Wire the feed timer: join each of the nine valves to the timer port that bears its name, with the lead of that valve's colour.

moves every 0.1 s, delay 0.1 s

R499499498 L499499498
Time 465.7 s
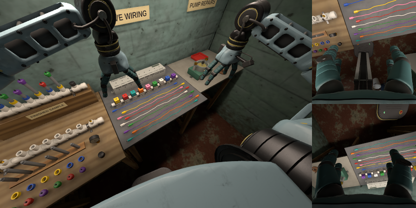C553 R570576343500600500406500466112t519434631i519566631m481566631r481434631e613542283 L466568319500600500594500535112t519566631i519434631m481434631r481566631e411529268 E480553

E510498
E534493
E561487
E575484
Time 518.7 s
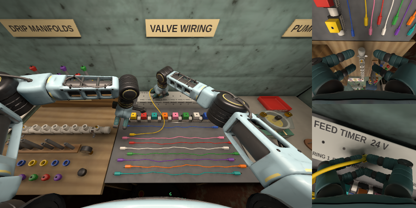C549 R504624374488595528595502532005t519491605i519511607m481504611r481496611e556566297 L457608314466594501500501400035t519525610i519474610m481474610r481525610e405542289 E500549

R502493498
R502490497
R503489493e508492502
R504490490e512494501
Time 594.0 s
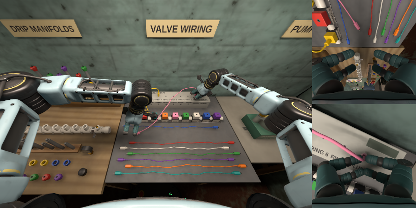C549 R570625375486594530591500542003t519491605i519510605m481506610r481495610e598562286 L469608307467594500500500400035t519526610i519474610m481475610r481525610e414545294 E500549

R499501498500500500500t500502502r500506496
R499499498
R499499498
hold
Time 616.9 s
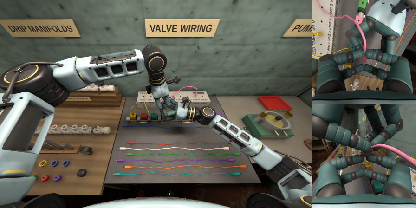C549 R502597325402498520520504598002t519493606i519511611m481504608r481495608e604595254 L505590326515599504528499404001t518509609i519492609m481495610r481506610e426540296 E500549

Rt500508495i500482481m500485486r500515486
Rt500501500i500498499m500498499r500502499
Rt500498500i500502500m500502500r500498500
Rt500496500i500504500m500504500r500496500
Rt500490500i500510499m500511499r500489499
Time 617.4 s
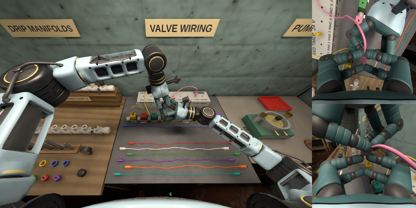C549 R502597325402498520520504598005t519491606i519512611m481507609r481493609e604595254 L505590326515599504528499404001t518509609i519492609m481495610r481506610e426540296 E500549

Rt500481505i500517502m500520502r500480502
Rt500485505i500513501m500518503r500482503
Rt500490504
hold
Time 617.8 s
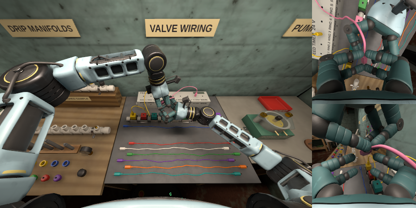C549 R502597325402498520520504598036t519474611i519527612m481525611r481475611e604595254 L505590326515599504528499404000t518509609i519492609m481495610r481506610e426540296 E500549

hold
Rt500499500
Rm500501500
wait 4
R501500498
R503500498
R507501497
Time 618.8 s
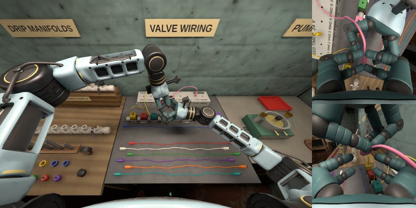C549 R502597325402498521520504598039t519473612i519528612m481527612r481473612e604595254 L505590326515599504528499404000t518509609i519492609m481495610r481506610e426540296 E500549

R512502496
R517502495
R522500496
R525497498 L499499499501500497500
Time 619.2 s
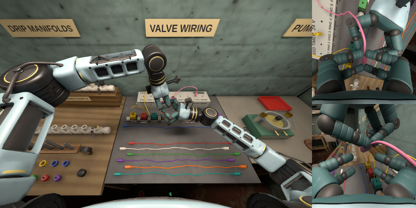C549 R506597324402498521520504598039t519473612i519528612m481527612r481473612e607594251 L505590326515599504528499404000t518509609i519492609m481495610r481506610e426540296 E500549

R528492500501500499500 L498499499502500494500
R528488502502500499500e509493491 L498500499503500489500
R526483504503500498500e508492494 L498500498505500483500e470509493
R519480504e507492498 L497500498506501479500
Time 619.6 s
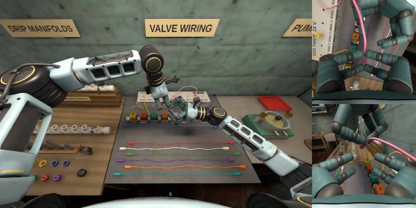C549 R515595324402499521521503598039t519473612i519528612m481527612r481473612e610592248 L505590326522597506528499404000t518509609i519492609m481495610r481506610e420542295 E500549

R511477503 L497500497506501477500
R503478502501500499500 L497500498507501476500
R498481501 L497500498507500476500
R496487500 L497500498507500475500
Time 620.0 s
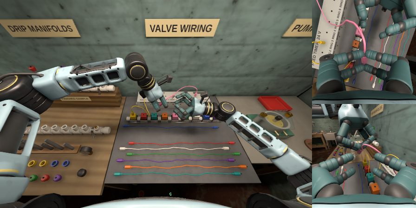C549 R519588326402500521521501598039t519473612i519528612m481527612r481473612e612589248 L505590326546588512527499404000t518509609i519492609m481495610r481506610e408548290 E500549

R497492499 L497500498507500475500
R498496498 L498500498507501475500
L498501498507501475500
L498501498507501476500
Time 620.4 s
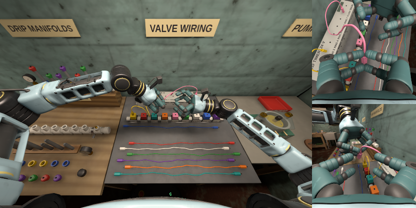C549 R519586326402500521521501598039t519473612i519528612m481527612r481473612e613588249 L506590326568571518527499404000t518509609i519492609m481495610r481506610e397557283 E500549

L499501498506500477500
L499501498506500480500e485519482
L499500498505500484500
L499500498503500488500
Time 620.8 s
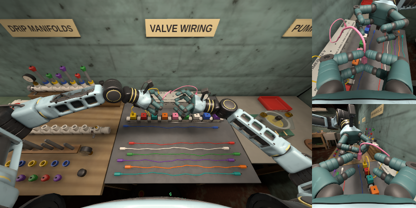C549 R519586326402500521521501598039t519473612i519528612m481527612r481473612e613588249 L506590325583551522526500403000t518509609i519492609m481495610r481506610e392563277 E500549

L499500499502500493500
hold
hold
hold
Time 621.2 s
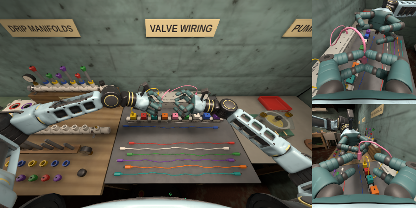C549 R519586326402500521521501598039t519473612i519528612m481527612r481473612e613588249 L505590325587544523526500403000t518509609i519492609m481495610r481506610e391565275 E500549

hold
R494503499500502501500t500508497i500492497m500492497r500508497
R488508499500504502500t500503498i500495498m500495498r500504498
R478515498499507504500t500510495i500485492m500485492r500515492
R471520498498509504500t500504499i500496499m500496499r500504499
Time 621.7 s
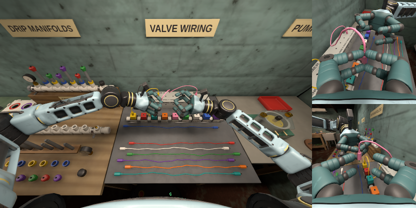C549 R517587326403499523523501597029t519477610i519523610m481522610r481477610e611591248 L505590325587544523526500403000t518509609i519492609m481495610r481506610e391565275 E500549

R467521497498510505500t500507496i500490494m500490494r500510494
R467520497498509504500t500500501i500502502m500502502r500498502
R471515497
R477510498
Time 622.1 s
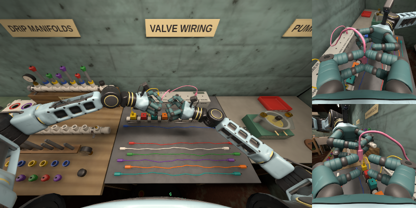C549 R507594326406494533532505595017t519483607i519516607m481515607r481484607e605598247 L505590325587544523526500403000t518509609i519492609m481495610r481506610e391565275 E500549

R484506499
R489503500
hold
hold
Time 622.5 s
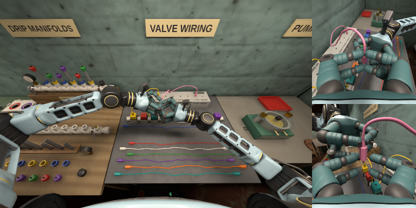C549 R501596326406494534534505594021t519482608i519519609m481518609r481482609e603600249 L505590326587544523526500403000t518509609i519492609m481494610r481506610e391565275 E500549

Rt500499501
Rt500498502
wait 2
R498500499500501501500
R497500499501501502500t500498502
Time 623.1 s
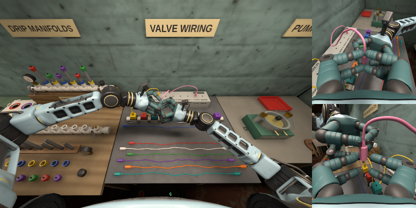C549 R501596326406494534534506594021t519482608i519519609m481518609r481481609e603600249 L505590326587544523526500403000t518509609i519492609m481494610r481505609e391565275 E500549

hold
Rt500497502
Rt500497503
hold
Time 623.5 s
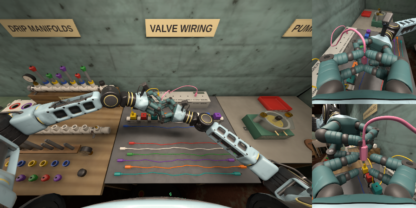C549 R501596326407492535534506594021t519482609i519519609m481518609r481481609e601601248 L505590326587544523526500403000t518509609i519492609m481494610r481505609e391565275 E500549

R499499499500500500500t500496503
hold
Rt499504501i500495500m500495500r500505500
hold
Rt500505500i500495500r500505500
Rt500504501i500495500m500495500r500505500
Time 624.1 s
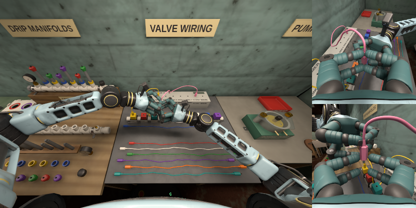C549 R501596326406492535534506594012t518486608i519514609m481514609r481486609e601601248 L505590326587544523526500403000t518509609i519492609m481494610r481505609e391565275 E500549

Rt500504501i500495500m500495500r500505500
Rt500504500i500501500m500495500r500505500
Rt500505500m500495500r500505500
Rt500506499i500501499m500495500r500505500
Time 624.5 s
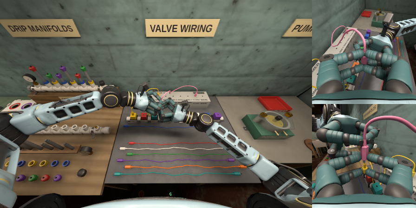C549 R501596326407492535534506594010t518488610i519514610m481509609r481491609e601601248 L505590326587544523526500403000t518509608i519492609m481493610r481504608e391565275 E500549

Rm500495500r500505500
Rt500506499
Rt500503497i500495497m500496497r500504497
hold
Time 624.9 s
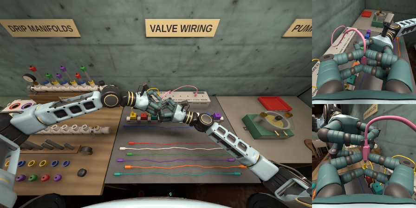C549 R501596325407492535534505594009t518490610i519515609m481506610r481494610e601601248 L505590326587544523526500403000t518509608i519492609m481493611r481503608e391565275 E500549

Rt500504497i500494497m500496496r500505496
Ri500495498m500496497
Rr500504497
Ri500496499
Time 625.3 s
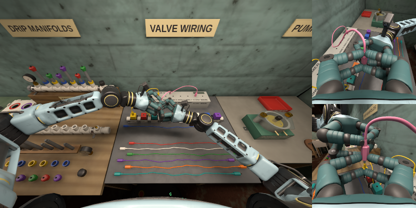C549 R500596325407492535534506594008t518489609i519513608m481506609r481494609e601601248 L505590326587544523526500403000t518509608i519492609m481492611r481503608e391565275 E500549

hold
hold
Lt500499499i500502498m500506495r500499499
Lt500503500i500497499m500499497r500506500
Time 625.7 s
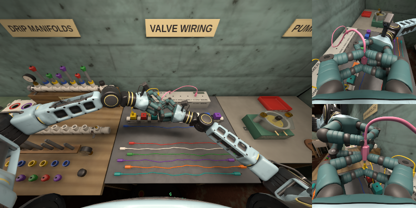C549 R501596325407492535534505594008t518489610i519513609m481506609r481494609e601601248 L505590326587544523526500403000t518509608i519492609m481492611r481503608e391565275 E500549

Lt500508500i500491500m500491498r500514501
R499499500 Lt500509501i500489501m500489499r500515502
Ri500495497 Lt500507501m500490500r500514502
Lm500494500r500511502
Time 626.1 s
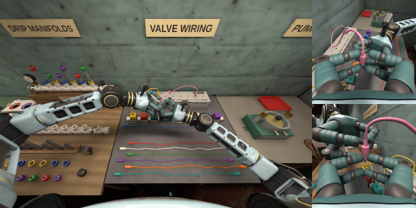C549 R501596326407492535534506594005t518492608i519513609m481506609r481494609e601601248 L505590325587544523526500403018t518518609i519483609m481483610r481514607e391565275 E500549

Ri500494496m500495497r500505496 Lr500510502
Rm500495496r500506496
Rt500503499i500493496m500494496 Lr500507503
Rt500503498i500493495m500493495r500507495
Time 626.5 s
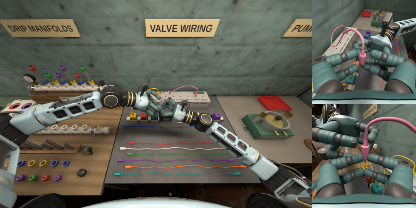C549 R501596326407492535534506594005t518492608i519513609m481506609r481494609e601601248 L505590325587544523526500403021t518519609i519481609m481481609r481520607e391565275 E500549

Rt500504498i500492495 Lr500505504
Ri500492494m500492494r500508494
Ri500491494 Lr500504504
Rt500505497m500491493r500509493 Lr500504504
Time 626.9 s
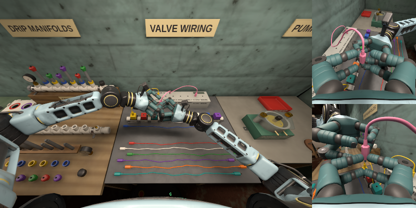C549 R501596326406492534534506594004t518492608i519513608m481505608r481495609e601601248 L505590325587544523526500403021t518519609i519481609m481481609r481521608e391565275 E500549

Ri500490494
Ri500490493m500490493r500510492
Rt500506496i500489492m500490492 Lr500503505
Rr500511491
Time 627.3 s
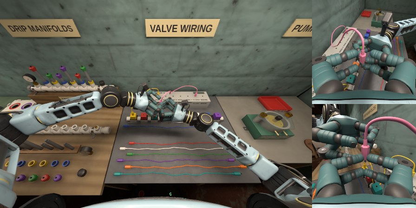C549 R501596326406492534534506594004t518492608i519512608m481505608r481495609e601601248 L505590325587544523526500403021t518519609i519481609m481481609r481520609e391565275 E500549

Ri500488492m500489491 L502499498
Rt500507496i500488491r500512490
Rt500507495i500487490m500488490r500512489 Lr500503503
Rm500488489r500513489
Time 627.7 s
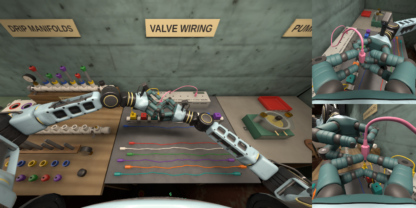C549 R501596326406492534534506594004t518492608i519512608m481505608r481495609e601601248 L505590325587544523526500403021t518519609i519481609m481481609r481519610e391565275 E500549

Rt500508495i500486490m500487489
Rt500508494i500486489m500487488r500514488
hold
Rt500509494i500485488m500486488r500514487
Rt500509493i500484487m500485487r500515486 Lr500504502
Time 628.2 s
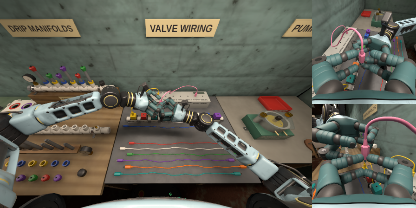C549 R501596326406492534534506594003t519493608i519512608m481505608r481495608e601601248 L505590325587544523526500403021t518519609i519481609m481481609r481519610e391565275 E500549

hold
Rt500510493i500483487m500485486r500516485
hold
Rt500510492i500483485m500484485r500517484
hold
Rt500511491i500482484m500483483r500517482 Lr500504502
hold
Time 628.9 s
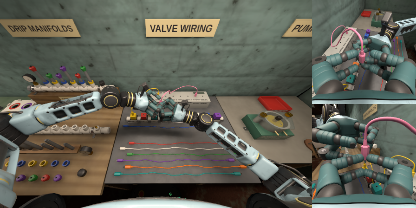C549 R501596326406492534534506594003t519493608i519512608m481505608r481495608e601601248 L505590325587544523526500403021t518519609i519481609m481481609r481519609e391565275 E500549

Rt500512490i500481483m500482482r500518481
L502499499
Ri500480482m500482481
Rt500513489i500480481m500481480r500519480
L502499498
Ri500479480r500520479
Rt500513488i500479479m500480479r500520478 L502499498499500502500
L501499499498501505500
Rt500514487i500479478m500480477r500520476 L500499499498502511500r500504503
L499498499497503516500
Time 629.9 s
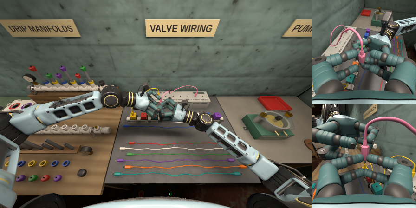C549 R501596326406492534534506594003t519493608i519512608m481504608r481495608e601601248 L505591325585547522525500403021t518519609i519481609m481481609r481519609e392564276 E500549

Ri500478477r500521476 L498498499496504521500
Rt500515486i500478476m500479476r500521475 L497498499495504523500
L497498499495505524500r500501501e522474522
Rt500515485i500477475m500479475r500522474 L496498499495505525500r500499499
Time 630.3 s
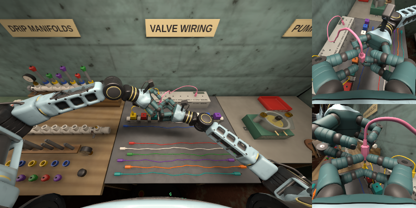C549 R500596326407492535534506594003t519493608i519512608m481504608r481496608e601601248 L504591325574565516521500402021t518519609i519481609m481481609r481522611e396558282 E500549

L496498499495505525500r500497498
L497497499495505525500
L497498499496505525500
L497499499496505525500
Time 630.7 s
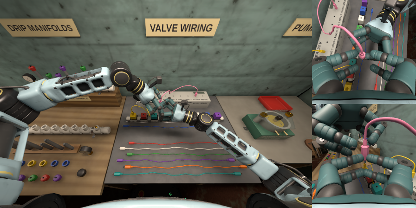C549 R500596326407492535534506594003t519493608i519512608m481504608r481496608e601601248 L503590325554584508515499401021t518519609i519481609m481481609r481520610e405549289 E500549

L496500499496505525500
L496502499495505525500
L496502499496504522500
L497502499497503519500
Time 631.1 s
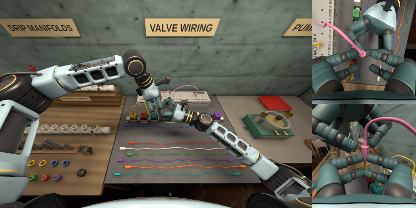C549 R500596326407492535534506594003t519493608i519512608m481504608r481496608e601601248 L501591325530595501510498400021t518519609i519481609m481481609r481520610e416544293 E500549

L498502498498502513500
hold
L499500499499501503500
hold
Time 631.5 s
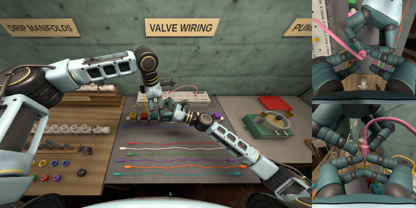C549 R500596326407492535534506594003t519493608i519512608m481504608r481496608e601601248 L500592324516599498508496400021t518519609i519481609m481481609r481520610e421542295 E500549

hold
hold
hold
hold
L499499499502499500500
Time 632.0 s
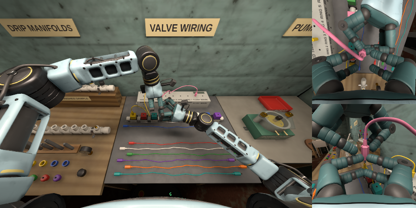C549 R500596326407492535534506594003t519493608i519512608m481504608r481496608e601601248 L500592324516599497507496400021t518519609i519481609m481480609r481520610e422542295 E500549

L499499500502497499500
L499499501503496499500
L499499501503496498500
hold
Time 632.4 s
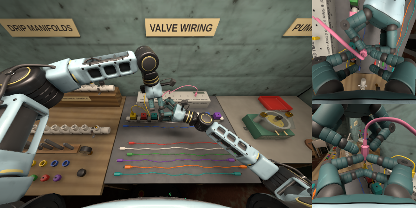C549 R500596326407492535534506594003t519493608i519512608m481504608r481496608e601601248 L500592325517599500511498401021t518519609i519481609m481480609r481520610e421541295 E500549

hold
hold
hold
Lt500495500i500505500m500505500r500495500
hold
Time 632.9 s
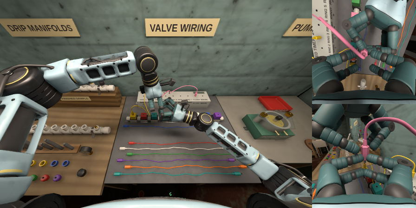C549 R500596326407492535534506594003t519493608i519512608m481504608r481496608e601601248 L500592325517598501512499401020t518518609i519482609m481481609r481519610e420541294 E500549

Lt500495500i500505500m500505500r500495500
Lt500495500i500505500m500505500r500495500
Lt500495500i500505500m500505500r500495500
Lt500500499i500501500m500505500r500495500
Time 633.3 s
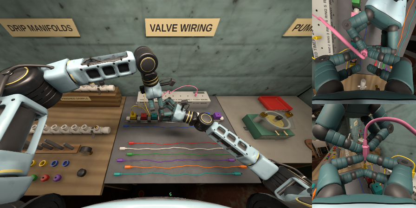C549 R500596326407492535534506594003t519493608i519512608m481504608r481496608e601601248 L500592325517598501512499401009t518512610i519487610m481487609r481513610e420541295 E500549

Lt500501499i500500499m500505500r500495500
Lm500505500r500495500
Lm500505500r500495500
Lt500496497i500506496m500505496r500495496
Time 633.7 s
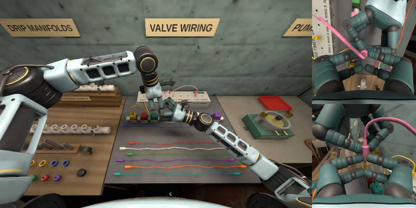C549 R500596326407492535534506594003t519493608i519512608m481504608r481496608e601601248 L500592325517598501512499401011t518514609i519486609m481493609r481507610e420541295 E500549

Lt500489491i500517486m500514486r500486486
Lt500483485i500524476m500520476r500480475
Lt500483484i500524474m500521475r500479475
Lm500520477
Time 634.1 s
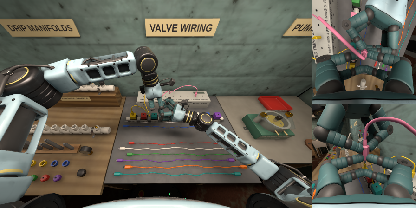C549 R500596326407492535534506594003t519493608i519512608m481504608r481496608e601601248 L500592325517598501512499401006t518511607i519489608m481496606r481505606e420542295 E500549

Lm500520478r500480478
Lt500484486i500523475
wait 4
L500498499
hold
hold
Rt500513489i501481481m500482481r500518480
Rt500505497i500492495m500493495r500507495 L499498499
Rt500499500i500501500m500501500r500499500
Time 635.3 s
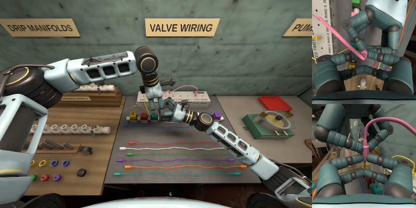C549 R500596326407492535534506594003t519492608i519512608m481505608r481495608e601601248 L500592325517598501512499401006t519511607i519489608m481496606r481505606e420541295 E500549

Rt500497500i500503500m500503500r500497500
Rt500495499i500505499m500505499r500495499
Rt500483500i500516503m500517500r500483500
Rt500481501i500516504m500517501r500482501
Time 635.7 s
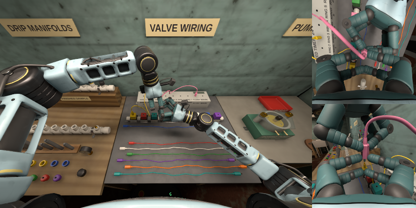C549 R500596326407492535534506594016t519486608i519517608m481511608r481489609e601601248 L500591325517598501512499401006t519511607i519489608m481496606r481505606e420541295 E500549

Rt500488502i500510503m500514502
Ri500502500m500508501
Rt500499501
hold
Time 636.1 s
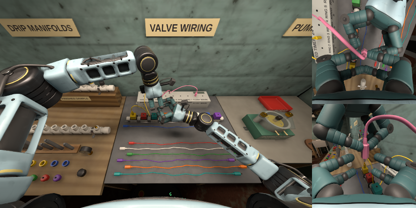C549 R500596326407492535534506594036t519474610i519526610m481525610r481474610e601601248 L500591325517598501512499401006t519511607i519489608m481496606r481505606e420541295 E500549

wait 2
R501500499
R503499498
R509498498e505495496
R517496497e509492493 L500499499
R529491496e516487488
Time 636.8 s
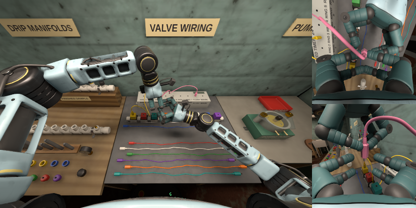C549 R502596326407492535534506594036t519474610i519526610m481525610r481474610e603600247 L500592325517598501512499401006t519511607i519489608m481496606r481505606e420541294 E500549

R540485494 L501499500500499500500
R548480494500500498500 L503498503501496500500
R551479494499499496500e526475480 L506497508501492499500
R550484495498498491500 L511497516501486499500
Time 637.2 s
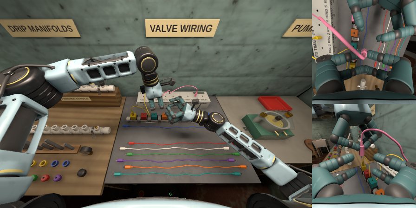C549 R515592324407493535535506594036t519474610i519526610m481525610r481474610e611593241 L501592326517598502514500401006t519511607i519489608m481496606r481505606e421541295 E500549

R547491496496498486500 L515496522501482499500
R544498497495498481500 L517496527502478498500
R541503497494497478500 L519495529502476498500
R540505498494497477500 L520495530503475498500e529494503
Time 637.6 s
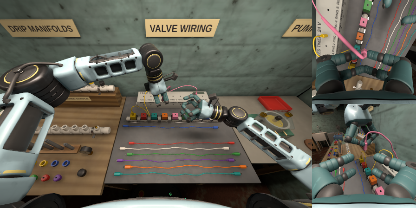C549 R530590323406510533534504594036t519474610i519526610m481525610r481474610e620579238 L506591334518598506533500406006t519511607i519489608m481496606r481505606e428541296 E500549

R539506498494497476500 L520496529503474498500
R539507498494497475500 L520501524503474498500
R539508497494497475500 L520509515502474497500
R539508498493497475500 L521522500502475497500
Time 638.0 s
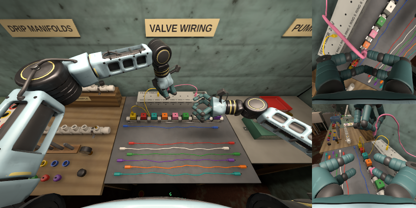C549 R543592323411536528531502595036t519474610i519526610m481525610r481474610e625563238 L512590343517598513559501419006t519511607i519489608m481496606r481505606e437540297 E500549

R539507498493498475500 L521534486503475497500
R538507498494498475500 L521545475503476498500e511511501
R538508497494498476500 L521550469502476498500
R536508497494497477500 L519552469502479498500
